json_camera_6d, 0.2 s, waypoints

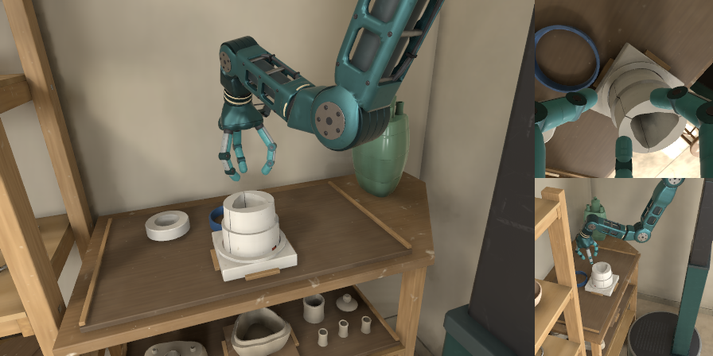R -43 -19 766, 13 96 24, 34 18 -92, 60, tips 0 -38 152, 33 19 153, -33 19 153. Base. Camera 449, -5 -93 -38
{"arm": {"position": [-0.043, -0.019, 0.766], "rotation": [0.930, -0.207, 0.304, 0.342, 0.183, -0.922], "gripper": 0.060, "thumb": [0.000, -0.038, 0.152], "index": [0.033, 0.019, 0.153], "middle": [-0.033, 0.019, 0.153]}, "base": [0.000, 0.000, 0.000]}

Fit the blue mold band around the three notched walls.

{"arm": {"position": [-0.062, -0.021, 0.791], "rotation": [0.934, -0.194, 0.299, 0.339, 0.225, -0.913], "gripper": 0.069, "thumb": [0.000, -0.045, 0.152], "index": [0.039, 0.023, 0.153], "middle": [-0.039, 0.023, 0.153]}, "base": [0.000, 0.000, 0.000]}
